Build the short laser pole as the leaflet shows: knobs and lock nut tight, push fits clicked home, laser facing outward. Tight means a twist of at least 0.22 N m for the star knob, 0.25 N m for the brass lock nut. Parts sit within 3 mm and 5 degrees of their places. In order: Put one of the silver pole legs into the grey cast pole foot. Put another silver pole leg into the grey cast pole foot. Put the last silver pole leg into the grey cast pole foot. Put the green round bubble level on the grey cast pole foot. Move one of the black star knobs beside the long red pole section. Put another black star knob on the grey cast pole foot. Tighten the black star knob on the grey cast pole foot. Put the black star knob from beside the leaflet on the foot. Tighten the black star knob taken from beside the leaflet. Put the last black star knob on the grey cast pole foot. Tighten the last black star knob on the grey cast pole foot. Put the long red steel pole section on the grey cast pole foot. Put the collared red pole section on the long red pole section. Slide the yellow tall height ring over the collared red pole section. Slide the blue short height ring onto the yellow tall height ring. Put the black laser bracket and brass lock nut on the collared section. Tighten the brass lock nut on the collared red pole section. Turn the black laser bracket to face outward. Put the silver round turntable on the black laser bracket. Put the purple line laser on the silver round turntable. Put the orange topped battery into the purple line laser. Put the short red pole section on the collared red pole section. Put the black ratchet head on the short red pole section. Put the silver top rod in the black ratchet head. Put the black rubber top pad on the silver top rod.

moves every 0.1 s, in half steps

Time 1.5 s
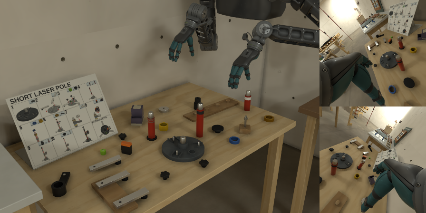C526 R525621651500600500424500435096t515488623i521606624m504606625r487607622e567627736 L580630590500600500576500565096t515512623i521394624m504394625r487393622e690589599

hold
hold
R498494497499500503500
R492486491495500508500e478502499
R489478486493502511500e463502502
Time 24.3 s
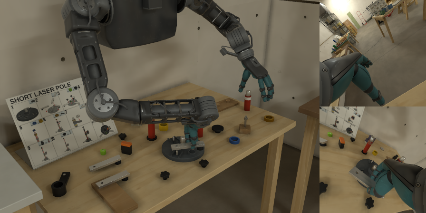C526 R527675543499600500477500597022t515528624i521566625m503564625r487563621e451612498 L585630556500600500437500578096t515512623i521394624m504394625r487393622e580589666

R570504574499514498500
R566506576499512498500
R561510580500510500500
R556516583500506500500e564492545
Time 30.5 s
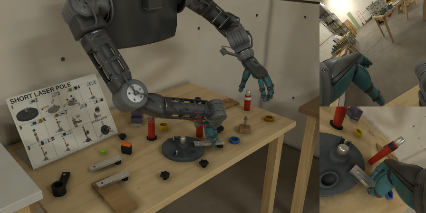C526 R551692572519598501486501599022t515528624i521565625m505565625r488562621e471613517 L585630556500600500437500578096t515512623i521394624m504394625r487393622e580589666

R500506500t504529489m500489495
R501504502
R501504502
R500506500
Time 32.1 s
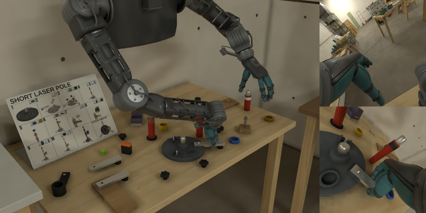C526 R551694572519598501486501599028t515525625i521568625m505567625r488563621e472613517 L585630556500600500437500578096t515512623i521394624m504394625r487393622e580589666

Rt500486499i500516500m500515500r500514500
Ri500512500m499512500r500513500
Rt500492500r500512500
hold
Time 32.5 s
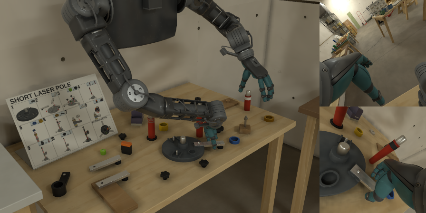C526 R551694572519598501486501599053t515512624i521580625m504580625r488579621e472613517 L585630556500600500437500578096t515512623i521394624m504394625r487393622e580589666

hold
Rt500501500
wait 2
R500476500500500504500
R498452497499500510500
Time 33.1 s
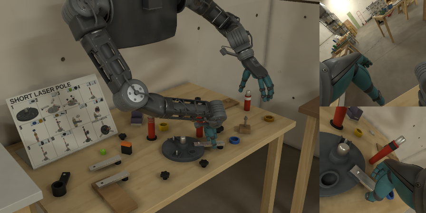C526 R551692572518598502486501599052t515513624i521580625m504580625r488580621e472613517 L585630556500600500437500578096t515512623i521394624m504394625r487393622e580589666

R493432485498498513500
R481424477498496515500e504476450
R459434460498494515500e488478439
R441454447498492513500e466486438
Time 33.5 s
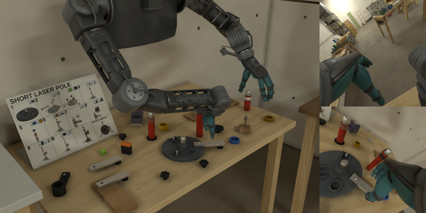C526 R546677567508600500483501599052t515513624i521580625m504580625r488580621e471609507 L586630556500600500437500578096t515512623i521394624m504394625r487393622e580589666

R430468440500490512500
R429476438499490510500
R427484439500488507500
R423490444500484504500
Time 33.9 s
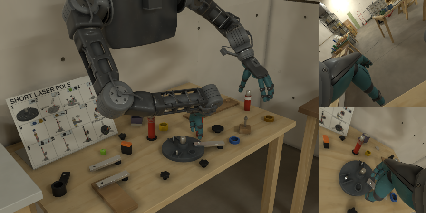C526 R530671554502600500476501597052t515513624i521580625m504580625r488580621e460607494 L586630556500600500437500578096t515512623i521394624m504394625r487393622e580589666

R418494452500482504500
R414496457499482503500
R411500459501482502500
R410504457501482502500
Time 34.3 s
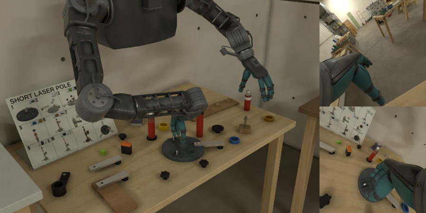C526 R512670544501600500463500593052t515513624i521580625m504580625r488580621e445604486 L585630556500600500437500578096t515512623i521394624m504394625r487393622e580589666

R410504457500482500500
R413502458500482500500e433472469
R411500459499482503500
R411498459499482503500
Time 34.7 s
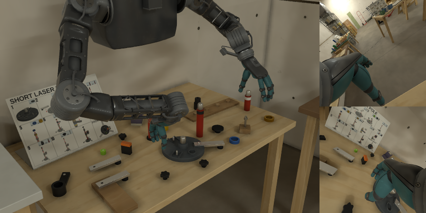C526 R492670534500600500450500587052t515513624i521580625m504580625r488580621e430599479 L585630556500600500437500578096t515512623i521394624m504394625r487393622e580589666

R411502459500482500500
R412508461500482500500
R414514460499484503500
R418522459499488503500
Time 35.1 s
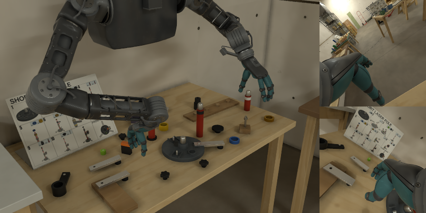C526 R473672525500600500439500580052t515513624i521580625m504580625r488580621e415592476 L585630556500600500437500578096t515512623i521394624m504394625r487393622e580589666

R420532458500492500500
R424538458500494500500
R440532464
R460522478500498500500
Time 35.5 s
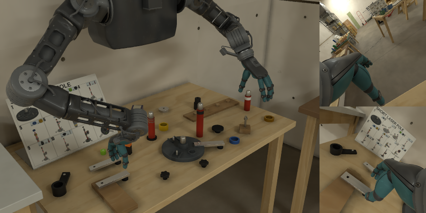C526 R457679517500600500436500577052t515513624i521580625m504580625r488580621e403586477 L585630556500600500437500578096t515512623i521394624m504394625r487393622e580589666

R480512491500498500500
hold
hold
hold
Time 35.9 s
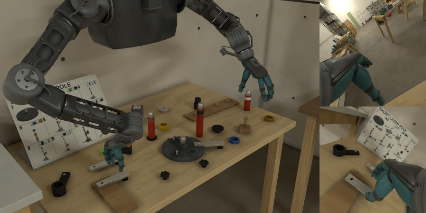C526 R454680515500600500435500576052t515513624i521580625m504580625r488580621e402585477 L585630556500600500437500578096t515512623i521394624m504394625r487393622e580589666

hold
R502526499
R504550500
R503560501
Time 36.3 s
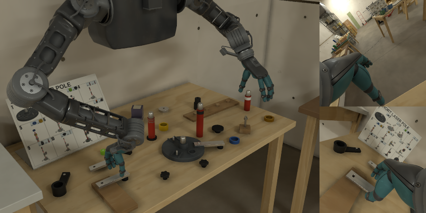C526 R455687515500600500435500576052t515513624i521580625m504580625r488580621e404588478 L585630556500600500437500578096t515512623i521394624m504394625r487393622e580589666

R499556498
R496534498
hold
hold
hold
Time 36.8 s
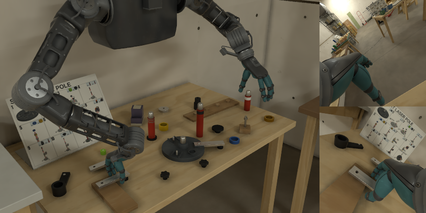C526 R454693515500600500435500576052t515513624i521580625m504580625r488580621e406592479 L585630556500600500437500578096t515512623i521394624m504394625r487393622e580589666

Rt500505500i500495500m500495500r500495500
hold
Rt500505500i500495500m500495500r500495500
Rt500504500i500495500m500495500r500495500
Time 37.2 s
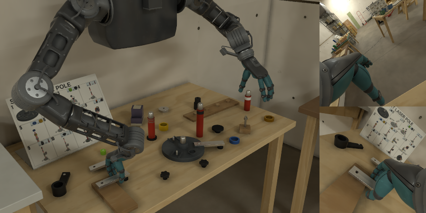C526 R454693515500600500435500576042t515518624i521575625m504575625r488575621e406592479 L585630556500600500437500578096t515512623i521394624m504394625r487393622e580589666

Rt500504500m500496500
Rt500504500i500496500m500496500r500496500
Rt500504500i500496500m500496500r500496500
Rt500504500i500496500m500496500r500496500
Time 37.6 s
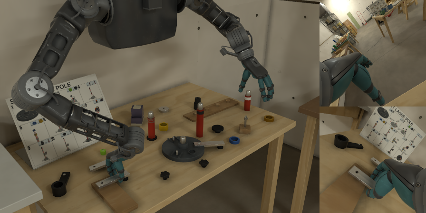C526 R454693515500600500435500576032t515523624i521570625m504569625r488569621e406592479 L585630556500600500437500578096t515512623i521394624m504394625r487393622e580589666

Rt500504500i500496500m500496500r500496500
Rt500504500i500496500m500496500r500496500
Rt500504500i500495500m500496500r500496500
Rt499500500i500501500m500498500r500496500
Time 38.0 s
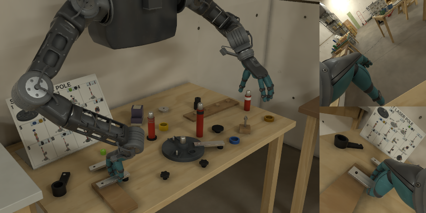C526 R454693515500600500435500576025t516525625i521566626m504565625r488565621e406592479 L585630556500600500437500578096t515512623i521394624m504394625r487393622e580589666

Rt501515496i499492498m500497499r500496500
Rt503530489i499484495m500493497
Rt505541481i499477491m500489495r500495498
Rt504539482r500494498
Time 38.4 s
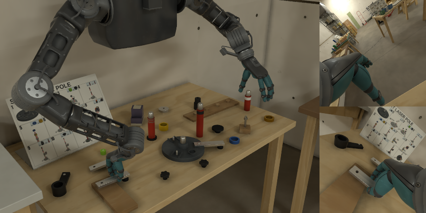C526 R454693515500600500435500576022t517529624i521566625m504565625r487563621e406592479 L585630556500600500437500578096t515512623i521394624m504394625r487393622e580589666

Ri499476491m501487495
hold
Rm501488495
R502488499
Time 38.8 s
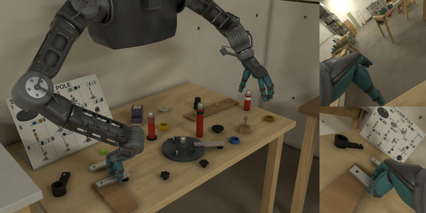C526 R454693515500600500435500576021t517529624i521566625m504564625r487562621e406592479 L585630556500600500437500578096t515512623i521394624m504394625r487393622e580589666

R502468499500502500500e494482490
R506448499500508500500
R512434497500518500500t502539482i499475490
R517444501500528500500
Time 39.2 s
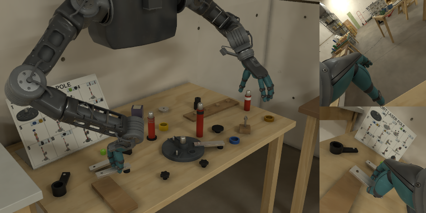C526 R456681515500600500443500582021t517529624i519566625m504564625r487562621e403586477 L585630556500600500437500578096t515512623i521394624m504394625r487393622e580589666

R522470505500534500500
R527488509500536500500
R529494508500536500500t501538481r501496499
R526496507500536500500
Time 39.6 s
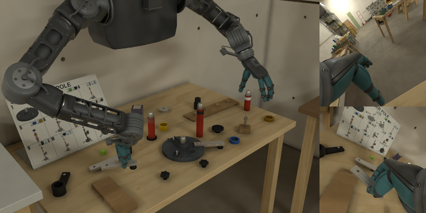C526 R462679516500600500467500594021t517529624i518566625m504564625r487561621e400585477 L585630556500600500437500578096t515512623i521394624m504394625r487393622e580589666

R525496506500536500500
R526494507502536499500t500538482r501495499
R526494507502536499500
R526494507500536500500
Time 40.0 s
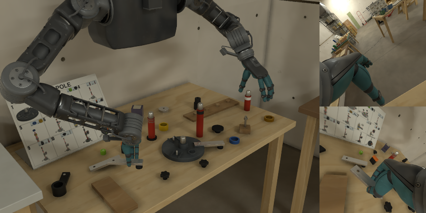C526 R468678518500600500494500600021t517529624i518566625m504564625r488561622e398585478 L585630556500600500437500578096t515512623i521394624m504394625r487393622e580589666

R526492505500534500500
R525492506500534500500
R524494509500536500500t499538482r500494498
R526494507499536498500
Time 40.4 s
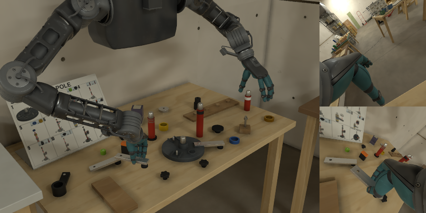C526 R473676520500600500521500598021t516529624i518566625m504564625r487561622e396585479 L585630556500600500437500578096t515512623i521394624m504394625r487393622e580589666

R528494506499536498500
R526494507500536500500e494496501
R526494507502536499500e496496500
R525498510502536499500
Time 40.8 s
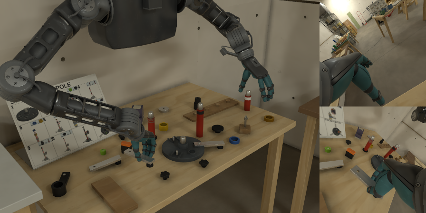C526 R479675521500600500547500588021t516529624i518566625m504564625r487561622e395584480 L585630556500600500437500578096t515512623i521394624m504394625r487393622e580589666

R523500514500536500500t498538482i502474490
R524502516500536500500
R527504516499536498500
R528504518499536498500
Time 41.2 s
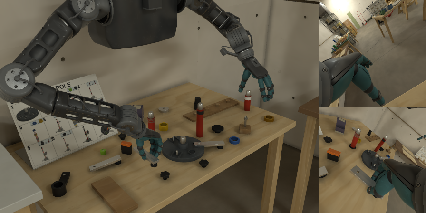C526 R485676524500600500569500572021t515529624i517566625m504564625r487561622e394586482 L585630556500600500437500578096t515512623i521394624m504394625r487393622e580589666

R527502521500536500500
R526502519500536500500
R526504519500536500500
R527504521500536500500
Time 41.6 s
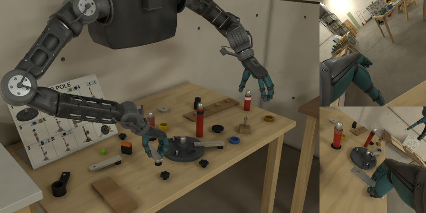C526 R490677529500600500586500551021t515529624i517566625m504564625r487561622e393592487 L585630556500600500437500578096t515512623i521394624m504394625r487393622e580589666

R526504519500536500500
R526502519499536498500
R526502519499536498500
R525504517500536500500
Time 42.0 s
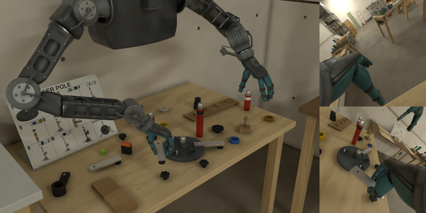C526 R496678533500600500597500526021t515529624i517566625m504564625r487561622e392601497 L585630556500600500437500578096t515512623i521394624m504394625r487393622e580589666

R524504516500536500500
R524504516500536500500t498538483m501489496r501493497
R523502518500536500500
R524502520497536499500
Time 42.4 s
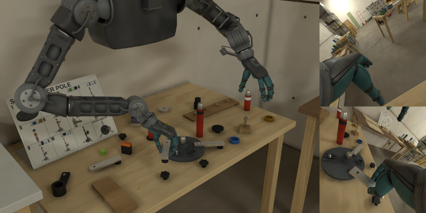C526 R501679537500600501600500498022t513528624i517565625m504564625r487562622e392609511 L585630556500600500437500578096t515512623i521394624m504394625r487393622e580589666

R525504517497536499500
R521508515500536500500
R517512513500536500500t501540482i503477491r501493497
R512516509500532500500
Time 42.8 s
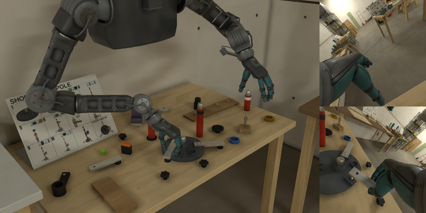C526 R506681540500600500596500471022t512527624i520564625m504564625r487563622e394616528 L585630556500600500437500578096t515512623i521394624m504394625r487393622e580589666

R506516506500522500500
R501510502498512501500t503540481i500480492r501492497
R500504500498506501500
R500500500t504540482i498482493
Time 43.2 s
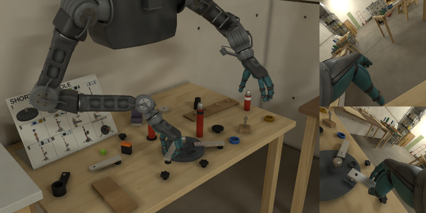C526 R506683540499600500593501463022t511527624i523563625m505564625r487565622e395617535 L585630556500600500437500578096t515512623i521394624m504394625r487393622e580589666

hold
Rt506540481i498482493
hold
hold
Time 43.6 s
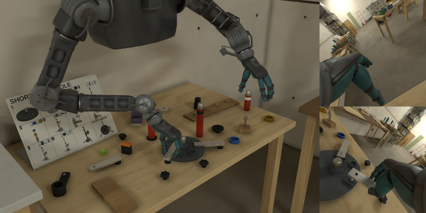C526 R506683540499600500593501463022t512528624i523564625m504564625r487564622e395617535 L585630556500600500437500578096t515512623i521394624m504394625r487393622e580589666

R500500500
R501504502499502498500
R501506502499504498500t506540482i498481493m500488495
R501508502500506500500
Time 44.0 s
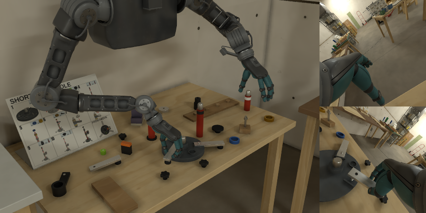C526 R506684540500600499592500461022t512528624i523564625m504564625r487564622e395617536 L585630556500600500437500578096t515512623i521394624m504394625r487393622e580589666

R500510500500506500500
R501512502500506500500t506540481r501493497
R499512503500506500500
R501510502502506499500
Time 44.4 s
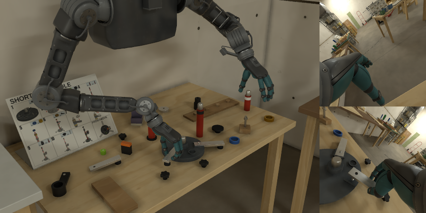C526 R506686541500600500590500457022t514528624i523565625m504564625r488563621e396618539 L585630556500600500437500578096t515512623i521394624m504394625r487393622e580589666

R501508502500506500500e504502502
R500510500t506540481i498480492m500489495r500494498e504502500
R500510500
R500510500
